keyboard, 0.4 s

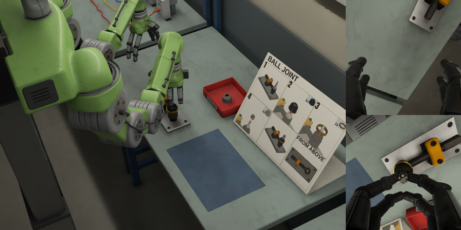R -81 1147 1355, -1 100 0, 2 0 100, 11, tips 18 -14 145, 18 14 145, -18 5 142, -18 -6 142. L -203 1079 1610, 0 100 0, -64 0 -77, 126, tips 18 74 146, 18 -74 146, -18 -74 147, -18 74 147. Base. Camera 1260, -5 67 74, 100 8 0

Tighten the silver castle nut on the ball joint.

R> a1 f1 s5 e17 x11
